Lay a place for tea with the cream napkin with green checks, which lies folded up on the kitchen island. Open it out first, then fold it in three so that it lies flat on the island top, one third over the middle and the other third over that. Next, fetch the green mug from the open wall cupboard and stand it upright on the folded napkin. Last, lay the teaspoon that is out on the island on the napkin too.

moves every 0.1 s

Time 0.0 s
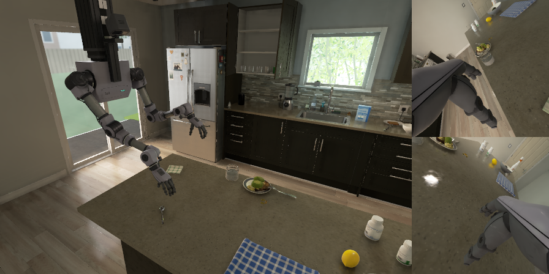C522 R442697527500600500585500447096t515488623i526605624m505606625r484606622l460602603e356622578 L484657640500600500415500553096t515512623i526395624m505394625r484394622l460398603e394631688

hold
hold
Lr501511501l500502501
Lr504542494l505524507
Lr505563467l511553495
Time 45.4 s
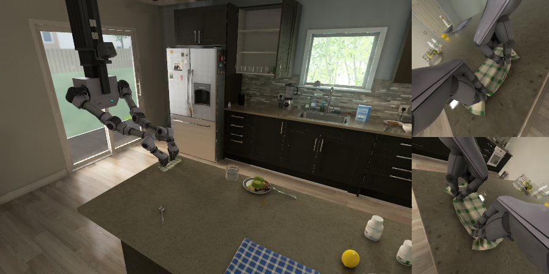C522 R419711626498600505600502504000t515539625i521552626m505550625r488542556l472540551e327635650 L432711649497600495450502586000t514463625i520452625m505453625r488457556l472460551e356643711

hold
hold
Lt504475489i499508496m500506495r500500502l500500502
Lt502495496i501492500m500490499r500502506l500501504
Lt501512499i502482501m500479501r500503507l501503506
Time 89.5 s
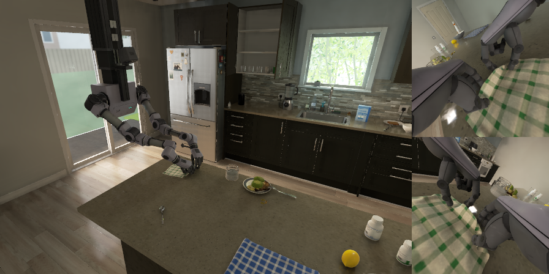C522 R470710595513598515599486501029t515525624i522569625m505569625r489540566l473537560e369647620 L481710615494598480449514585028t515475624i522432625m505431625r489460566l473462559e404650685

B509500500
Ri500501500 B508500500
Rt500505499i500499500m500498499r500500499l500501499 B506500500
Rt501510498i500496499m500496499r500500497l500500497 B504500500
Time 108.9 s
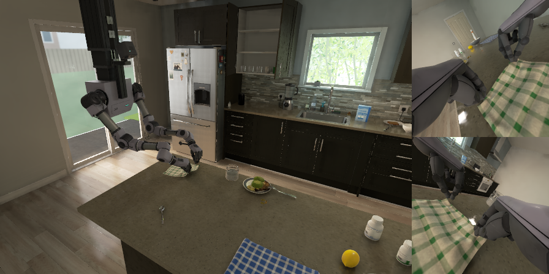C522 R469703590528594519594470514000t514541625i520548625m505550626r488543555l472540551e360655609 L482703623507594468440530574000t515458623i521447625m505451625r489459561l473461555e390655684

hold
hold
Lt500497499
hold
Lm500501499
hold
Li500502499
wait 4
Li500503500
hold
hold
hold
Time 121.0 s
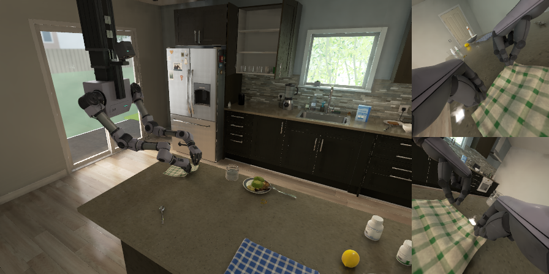C522 R469703590528594519594470514000t514541625i520548625m505550626r488543555l472540551e360654607 L480704616503596473440523577005t515463624i521441627m505445625r489460562l473462556e391652676

L503501488508502505500i501486500m500485500
L503501488509501505500t500507500i501495499
L502501488509501505500
L502501488508502505500
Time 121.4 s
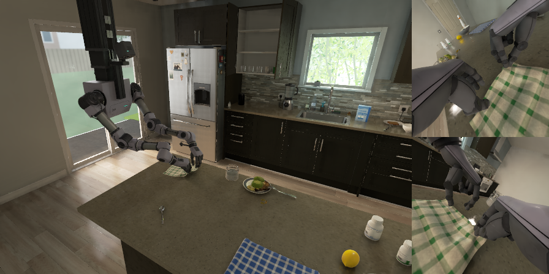C522 R469703590528594519594470514000t514541625i520548625m505550626r488543555l472540551e360654607 L481705611495599485440509580033t515478624i523429626m505430625r489460566l473462559e398644670

L502501490507502504500t500499500
L501500493505501503500
Lt500499500i500501499
hold
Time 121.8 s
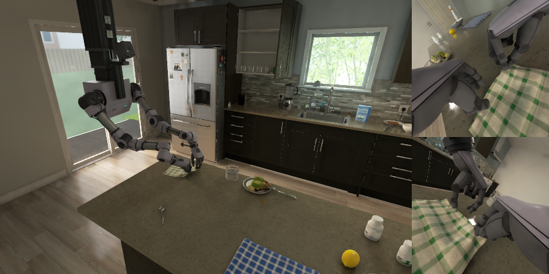C522 R469703590528594519594470514000t514541625i520548625m505550626r488543555l472540551e360654607 L481705608490599493442500581032t515477624i523430626m505430625r489460566l473462559e404636666

hold
hold
L500503500
L500507500
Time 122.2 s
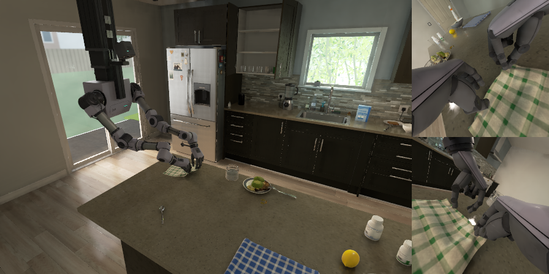C522 R469703590528594519594470514000t514541625i520548625m505550626r488543555l472540551e360654607 L481705609490599493442500581031t515477624i523430625m505430625r489460566l473462559e404636666

L500509499
L500510499
L498509500
L495507502
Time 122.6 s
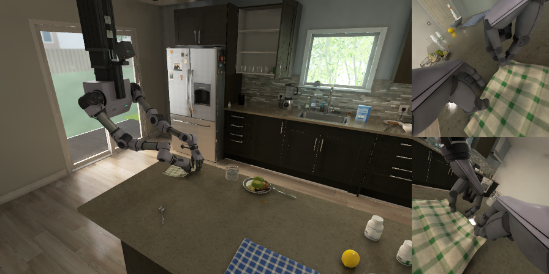C522 R469703590528594519594470514000t514541625i520548625m505550626r488543555l472540551e360654607 L481709608490599493442500581031t515477624i523430625m505430625r489460566l473462559e406634666

L493504503
L493502504
L493500505
L493500505
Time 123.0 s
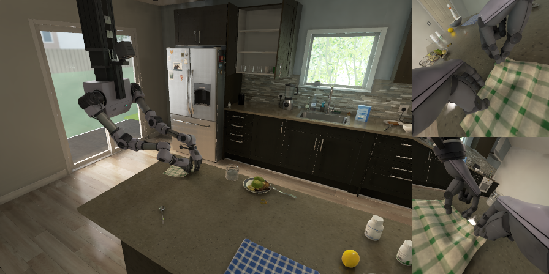C522 R469703590528594519594470514000t514541625i520548625m505550626r488543555l472540551e360654607 L478710610491599493442501581031t515477624i523430625m505430625r489460566l473462559e401640667

L494501504
L496501503
L498500502
hold
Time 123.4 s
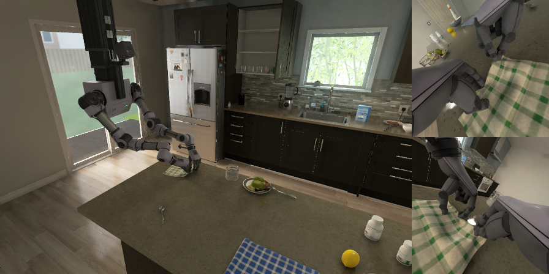C522 R469703590528594519594470514000t514541625i520548625m505550626r488543555l472540551e360654607 L476711611490599493442500581031t515477624i523430625m505430625r489460566l473462559e398643668

hold
hold
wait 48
L500500501501500500500
L501500503
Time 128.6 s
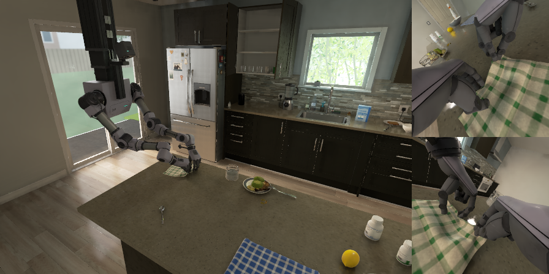C522 R469703590528594519594470514000t514541625i520548625m505550626r488543555l472540551e360654607 L476711612490599493442500581031t515477624i523430625m505430625r489460566l473462559e398643668

L502501505502500500500
L502501507
L502501508502500500500
L501501509
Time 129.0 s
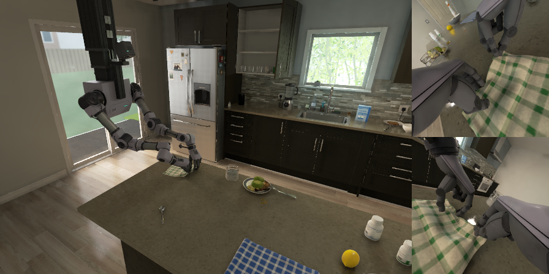C522 R469703590528594519594470514000t514541625i520548625m505550626r488543555l472540551e360654607 L477711615490599496442498581031t515477624i523430625m505430625r489460566l473462559e398643669

L502500509
L502500508501500500500
L502500508
L502500508501500500500
